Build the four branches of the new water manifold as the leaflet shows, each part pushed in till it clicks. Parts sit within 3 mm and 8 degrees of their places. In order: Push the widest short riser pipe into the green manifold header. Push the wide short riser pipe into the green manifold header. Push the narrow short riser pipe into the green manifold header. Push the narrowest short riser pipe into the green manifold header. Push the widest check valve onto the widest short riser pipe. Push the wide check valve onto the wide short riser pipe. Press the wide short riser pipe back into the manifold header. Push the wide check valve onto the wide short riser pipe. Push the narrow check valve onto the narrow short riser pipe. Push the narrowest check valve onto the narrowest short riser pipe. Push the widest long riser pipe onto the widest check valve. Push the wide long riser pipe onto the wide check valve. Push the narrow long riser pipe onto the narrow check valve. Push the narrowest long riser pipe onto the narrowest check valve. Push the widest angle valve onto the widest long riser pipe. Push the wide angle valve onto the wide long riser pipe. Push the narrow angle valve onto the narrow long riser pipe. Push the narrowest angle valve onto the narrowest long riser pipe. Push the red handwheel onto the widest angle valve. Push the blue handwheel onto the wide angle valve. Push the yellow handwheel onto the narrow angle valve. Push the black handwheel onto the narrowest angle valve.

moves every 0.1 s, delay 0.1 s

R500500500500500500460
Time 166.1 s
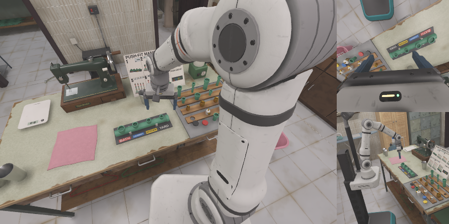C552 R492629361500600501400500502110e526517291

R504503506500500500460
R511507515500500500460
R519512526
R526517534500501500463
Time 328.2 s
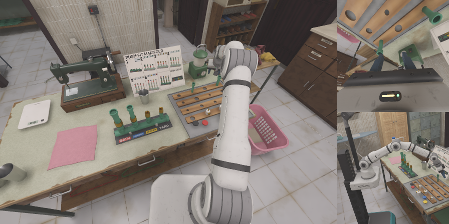C552 R583659465510590543403500523053e557569355

R541515528505503498500
R531518522504502498500
R519520514503502499500
R508515507
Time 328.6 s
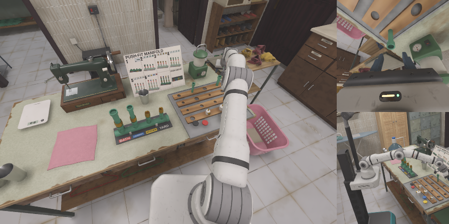C552 R598666475513587547404500527053e564590360

R503507502
hold
hold
hold
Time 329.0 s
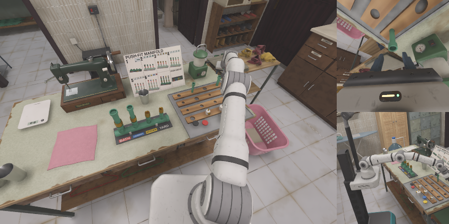C552 R600669476514587548404500528053e566596361

R499506502
R499512504
R499518503
R500518502
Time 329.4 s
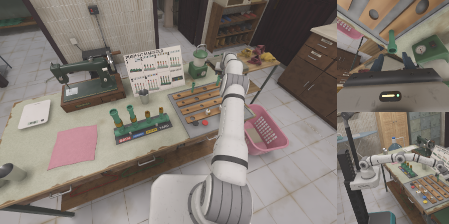C552 R600672477514587548404500528053e566599362

R500518500
R500515500
R500510500
hold
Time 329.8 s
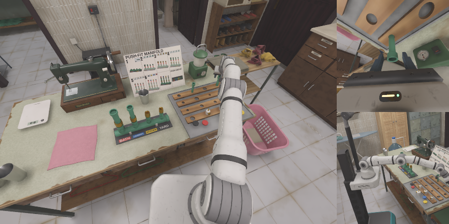C552 R600679477514587548404500528053e566605363

hold
R500500499500499500465
hold
R500499500
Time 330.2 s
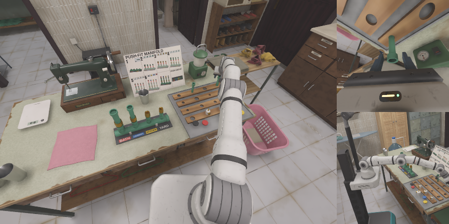C552 R600680477513587548404500527053e566605363

R500499500
hold
hold
hold
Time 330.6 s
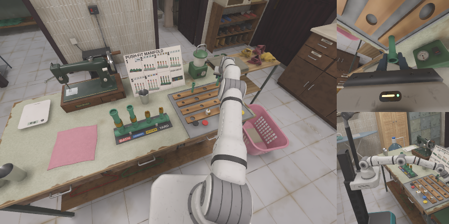C552 R600680477513587548404500527029e566605363

hold
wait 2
R500486500
R499473499
R492465494
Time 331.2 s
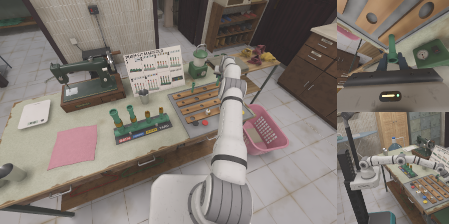C552 R600676477513586548404500527028e566604362

R483469487
R471473479
R461478470
R455483466
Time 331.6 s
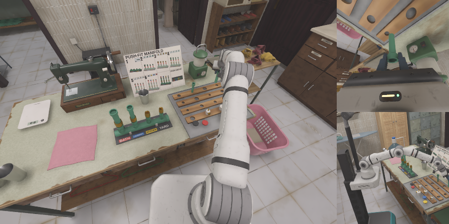C552 R591665472513586549404500527028e562584359

R454486465
R454489465499501500500
R454490465
R453490465
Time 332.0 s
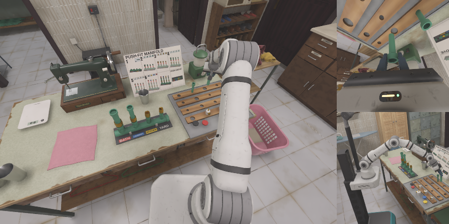C552 R572659458514586549404500527028e552561351

R454490466
R454489466
R454489466
R454490466
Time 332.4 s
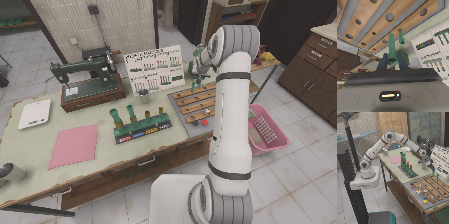C552 R553654444514586549404500527028e542548342

R455490466
R455490466
R454489466
R454489466
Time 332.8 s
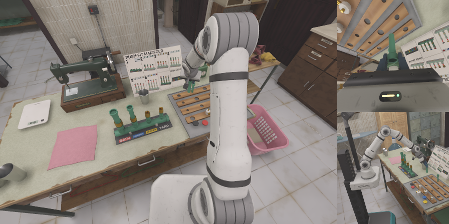C552 R533650430514586548404500527028e533538333

R454490466
R454490466
R454490467
R454490467
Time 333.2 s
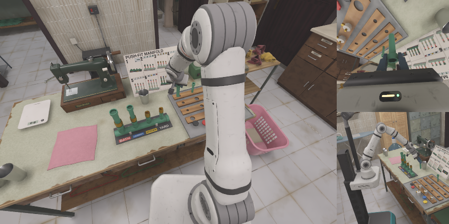C552 R514645416514586548404500527028e524531323

R454490466
R454489466
R454489466
R454491466
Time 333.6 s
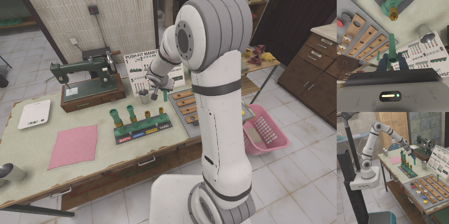C552 R495641402514586548404500527028e517527313

R454493467
R456497469
R462502472
R474510481
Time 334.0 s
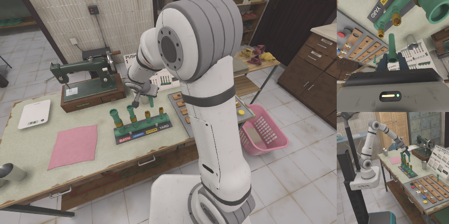C552 R476639389514586548404500527028e510525305

R486515490500500500500
R495512497
R498505499
hold
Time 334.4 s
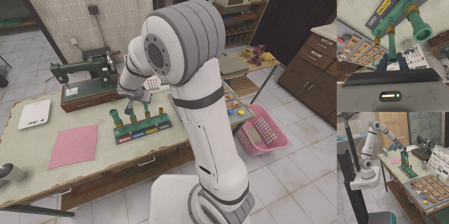C552 R470643385514587548404500527028e505527305

hold
hold
R501502500
R501504499
R501506499
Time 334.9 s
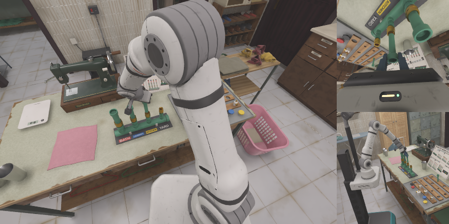C552 R470644385514587548404500527028e505527305

R500506499
R500506500
R500506500
R500506500
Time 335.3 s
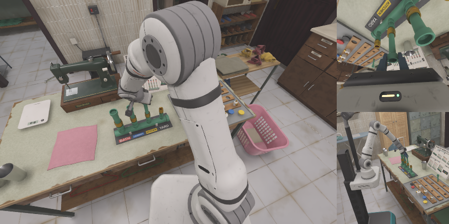C552 R470646385514587548404500527028e504528306

R500506500
R500508500
R500507500
R500505499
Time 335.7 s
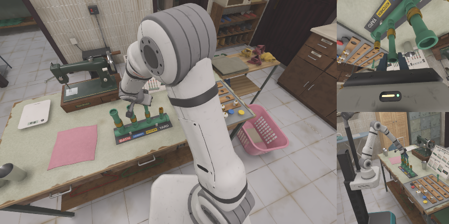C552 R470649385514586548404500527028e503529308

R500505499
R500507500
hold
R500507500
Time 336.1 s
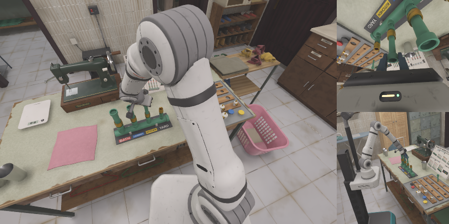C552 R470650385514586549404500527028e502529309

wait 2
R500504500
R500501500
R500500500
hold
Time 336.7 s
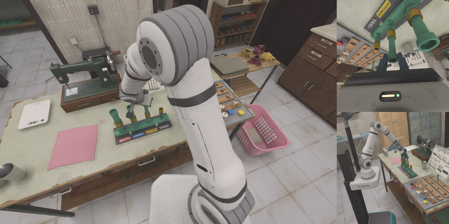C552 R470649385514586548404500527028e503529308

hold
R500500499500500500514
R500500499500500500510
hold
hold
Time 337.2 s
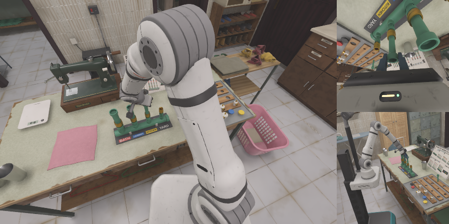C552 R470649385513586549404499527029e503529308

hold
hold
R500493500500500499511
R500481500
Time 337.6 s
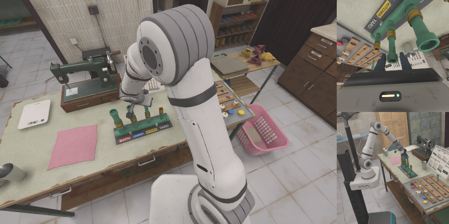C552 R470649385514586548404500527038e503529308

R503475504499500500500
R510477509498499501500
R520486519496498501500
R530496529494498501500
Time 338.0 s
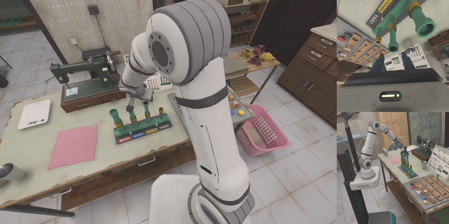C552 R473640387513587547404500526049e507526305

R537505536492498502500
R539510538492497502500
R539512537493496502500
R539512536493496501500
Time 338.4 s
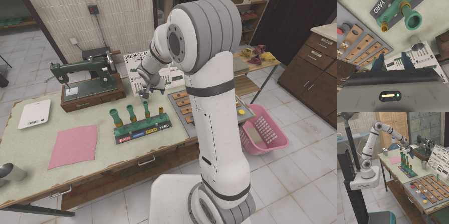C552 R488643402509592538403500523049e513528313

R539513537493497501500
R539513537492497501500
R539513537492497502500
R539512537493497502500
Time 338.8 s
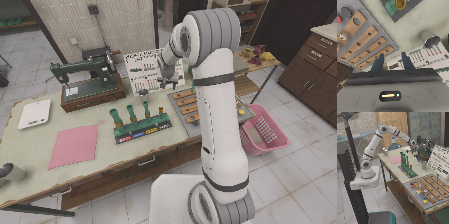C552 R505648417506596527402501518049e520535326

R539513537493497501500
R539513537493497501500
R539513537493496501500
R540512538493496501500
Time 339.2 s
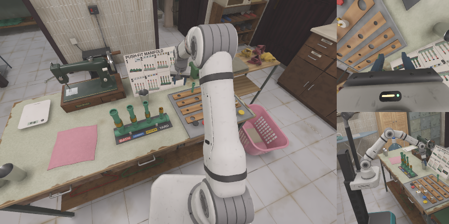C552 R521654432503599517401500514049e528546340

R540513537493497500500
R539515537493497500500
R537517535493497500500
R534519533494498501500
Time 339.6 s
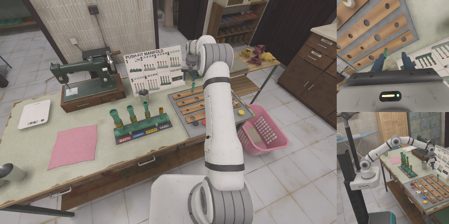C552 R538659447501600506400501509049e536565354

R527520526496498501500
R517521516498499500500
R508516508499499499500
R502508503
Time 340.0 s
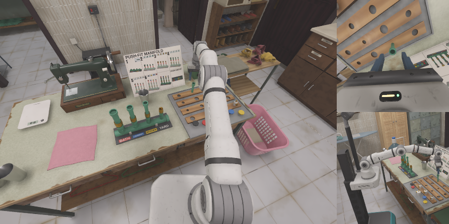C552 R548668456500600500400500507049e542590364

hold
hold
hold
R500500500
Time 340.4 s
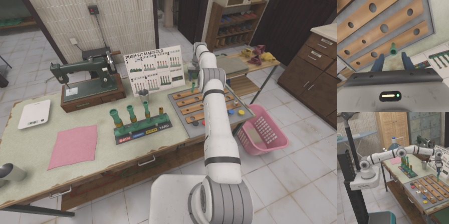C552 R548669456501600500400501506049e543594365

R500501500
R500507500500501501500
R499513500
R500518500
R499518500
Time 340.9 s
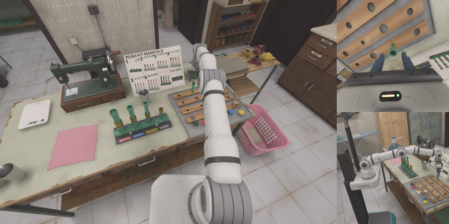C552 R548672456500600500400500507049e543596365

R500518499
R500516500
R500510500
hold
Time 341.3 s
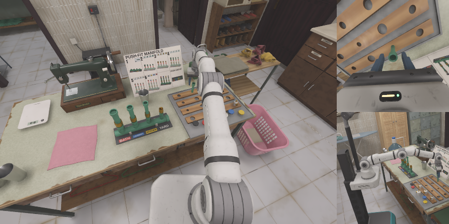C552 R548679456500600500400500507049e543599366

hold
R500499499500500500465
hold
hold
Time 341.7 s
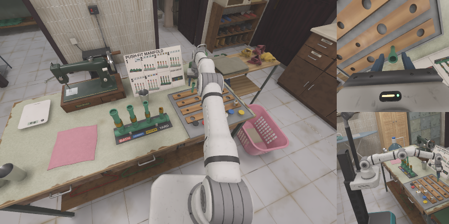C552 R548680456500600500400500507049e543600366

R500500500
hold
hold
hold
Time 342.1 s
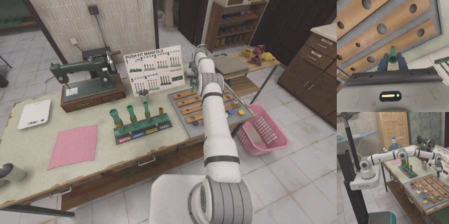C552 R548681456500600500400500507025e543600366

hold
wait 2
R500487500
R499474499
R495464493
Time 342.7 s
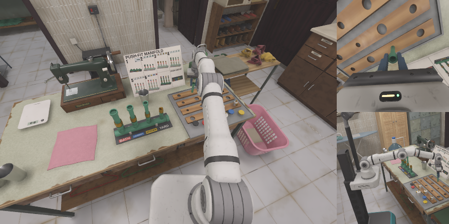C552 R548679456500600499400500507024e543599366

R489464485
R480465476
R473469467
R468472462
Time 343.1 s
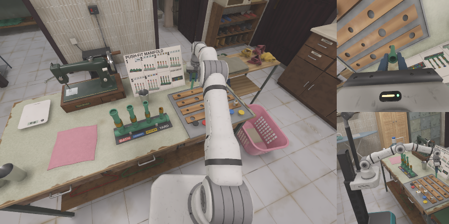C552 R543665451500600500400500507024e540581361

R467474461
R467476461
R467478460
R466478460
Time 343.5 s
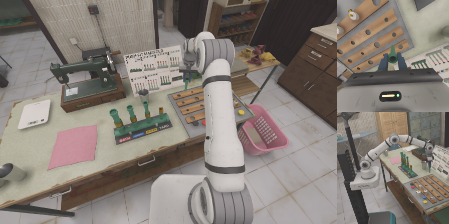C552 R530654436500600500400500507024e534558350

R466478461
R466478461
R466479460500499500500
R466480460
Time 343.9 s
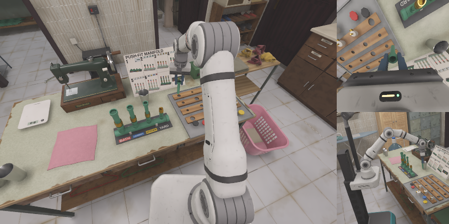C552 R515645420500600500400500507024e527543337

R466481460
R465485459
R465490460
R469499464
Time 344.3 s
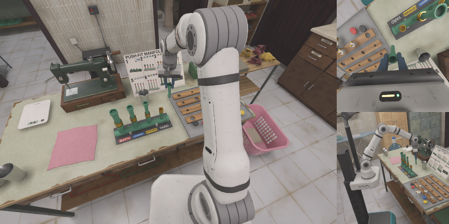C552 R501638403500600501400500506024e522533324

R475508471
R485517482
R493519492
R498514498
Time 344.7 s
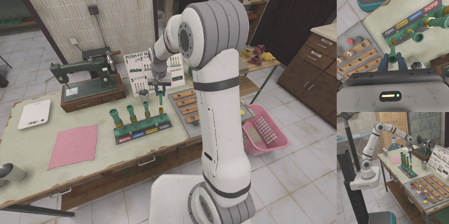C552 R490640391500600501400500506024e518530318

hold
hold
hold
hold
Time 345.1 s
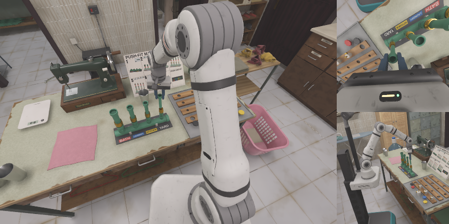C552 R490644391500600500400500506024e517531319

hold
R500502500
R501504500
R501506500
R501506500
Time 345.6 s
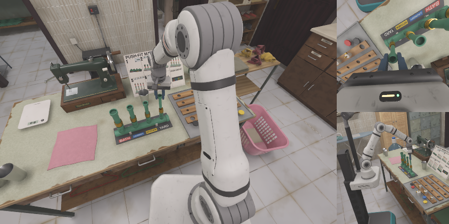C552 R490644391500600500400500506024e517531319

R501506500
R501506500
R500506500
R500505500
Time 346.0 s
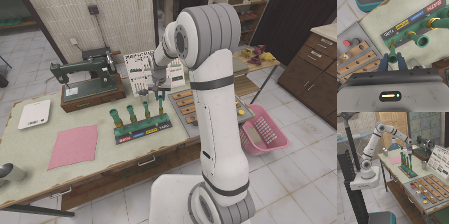C552 R490647391500600500400500506024e517532321

R500505499
R500506500
R500506500
R500505500
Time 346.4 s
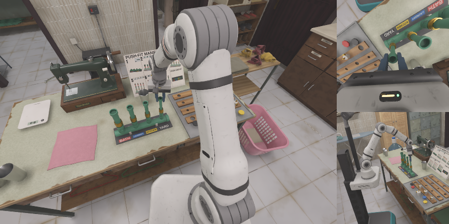C552 R490649391500600500400500506024e516533322

R500506500
R500507500
hold
hold
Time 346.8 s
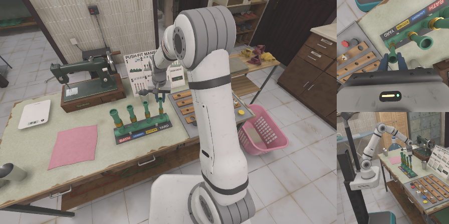C552 R490650391500600500400500506024e516533323

R500504500
R500500500
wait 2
R500500500500500500514
R499500500500500500510
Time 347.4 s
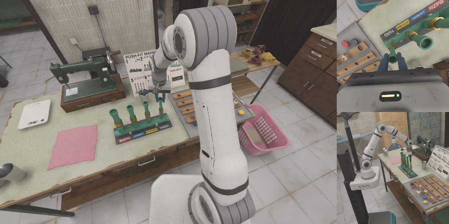C552 R490650391500600500400500506024e516533322

hold
hold
R501497500500500500530
R501486500
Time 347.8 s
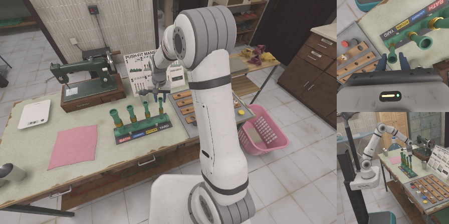C552 R490650391500600500400500506034e516533322

R502474500
R508469500500502500500
R518474500500503500500
R533486502500506500500
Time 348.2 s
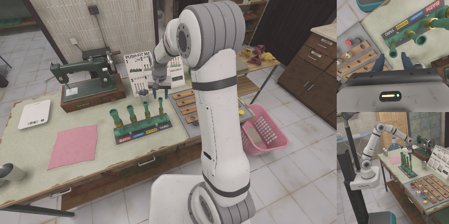C552 R491642391500600500400500507051e518530318

R546498502500508500500
R553509503500509500500
R555515503500510500500
R554519503500510500500
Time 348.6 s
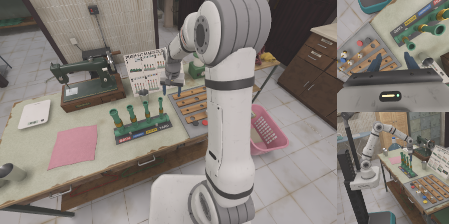C552 R508639392500600501401499517064e526527316

R554521503500509500500
R553522503500509499500
R553524503500510499500
R552524503500510499500
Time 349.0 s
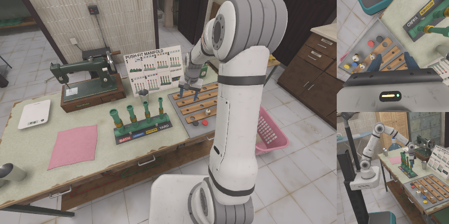C552 R531648393499600500405499530064e535529321

R552524503500509500500
R552523503500509500500
R553523503500509500500
R553524503500509499500
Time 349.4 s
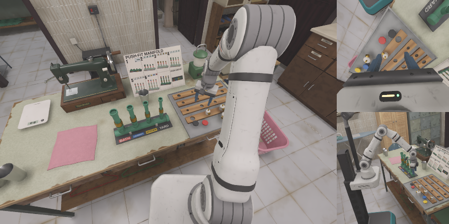C552 R553658394499600500410499543064e545534327

R552524503500510499500
R551525503500510499500
R551526503500509500500
R547528503500508500500
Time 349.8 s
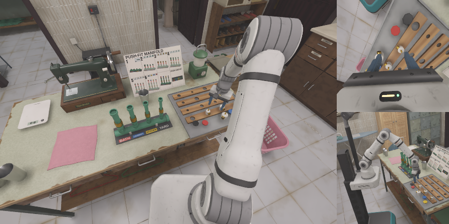C552 R575668395499600500417499555064e557541333

R541528503500507499500
R527527502500505499500
R514523501
R505513500501501499500
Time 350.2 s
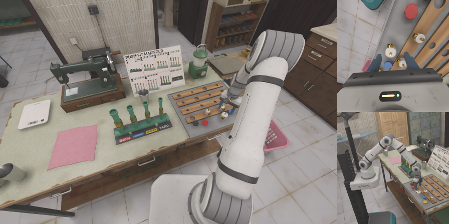C552 R591680396499600500423500563064e568551339

R502504500
hold
hold
R501505501
